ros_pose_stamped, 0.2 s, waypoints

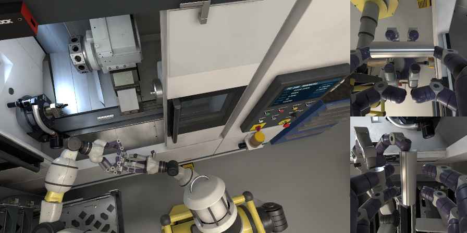R 579 406 951, 33 94 9, 0 10 -100, 58, tips 29 -42 235, 29 41 234, -29 42 235, -29 -42 234. L 599 414 992, -24 -71 -67, 95 -32 -1, 129, tips 31 63 244, 29 -92 237, -29 -18 173, -29 18 174. Camera 125 208 2374, 45 -15 -88, -25 -97 3
right_pose: {position: {x: 0.5793, y: 0.4057, z: 0.9513}, orientation: {x: -0.662, y: 0.127, z: -0.112, w: 0.730}}
right_gripper: {position: 0.0576}
right_thumb: {thumb_x: 0.0295, thumb_y: -0.0420, thumb_z: 0.2347}
right_index: {index_x: 0.0295, index_y: 0.0412, index_z: 0.2344}
right_middle: {middle_x: -0.0295, middle_y: 0.0416, middle_z: 0.2347}
right_ring: {ring_x: -0.0295, ring_y: -0.0418, ring_z: 0.2342}
left_pose: {position: {x: 0.5991, y: 0.4138, z: 0.9921}, orientation: {x: 0.741, y: 0.534, z: -0.333, w: 0.236}}
left_gripper: {position: 0.1294}
left_thumb: {thumb_x: 0.0310, thumb_y: 0.0635, thumb_z: 0.2445}
left_index: {index_x: 0.0295, index_y: -0.0915, index_z: 0.2367}
left_middle: {middle_x: -0.0295, middle_y: -0.0175, middle_z: 0.1730}
left_ring: {ring_x: -0.0295, ring_y: 0.0182, ring_z: 0.1741}

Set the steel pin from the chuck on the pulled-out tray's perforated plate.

right_pose: {position: {x: 0.5817, y: 0.4146, z: 0.9522}, orientation: {x: -0.663, y: 0.128, z: -0.114, w: 0.729}}
right_gripper: {position: 0.0579}
right_thumb: {thumb_x: 0.0295, thumb_y: -0.0414, thumb_z: 0.2342}
right_index: {index_x: 0.0295, index_y: 0.0409, index_z: 0.2344}
right_middle: {middle_x: -0.0295, middle_y: 0.0413, middle_z: 0.2343}
right_ring: {ring_x: -0.0295, ring_y: -0.0415, ring_z: 0.2343}
left_pose: {position: {x: 0.5996, y: 0.4143, z: 0.9955}, orientation: {x: 0.741, y: 0.534, z: -0.333, w: 0.236}}
left_gripper: {position: 0.1146}
left_thumb: {thumb_x: 0.0302, thumb_y: 0.0416, thumb_z: 0.2416}
left_index: {index_x: 0.0295, index_y: -0.0636, index_z: 0.2383}
left_middle: {middle_x: -0.0295, middle_y: -0.0179, middle_z: 0.1727}
left_ring: {ring_x: -0.0295, ring_y: 0.0176, ring_z: 0.1742}
